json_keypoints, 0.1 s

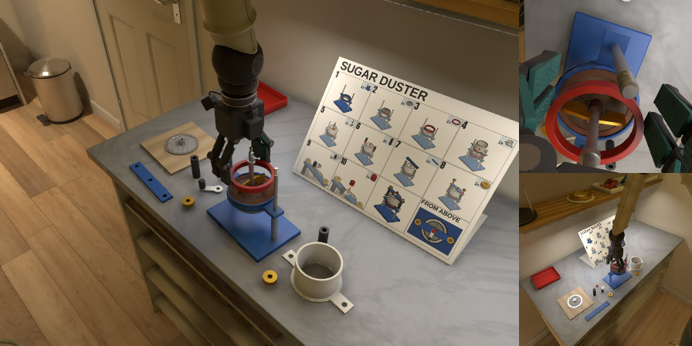R 550 -405 148, 0 0 -100, 86 -51 0, 88. Base. Camera -46 -654 680, 72 25 -65, 33 -94 0
{"arm": {"points": [549.9, -404.5, 268.0, 503.7, -376.8, 148.0, 596.4, -432.3, 148.1]}, "base": [0.0, 0.0, 0.000]}

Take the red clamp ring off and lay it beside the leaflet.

{"arm": {"points": [549.0, -404.3, 299.7, 503.5, -377.2, 179.7, 594.3, -431.5, 179.7]}}
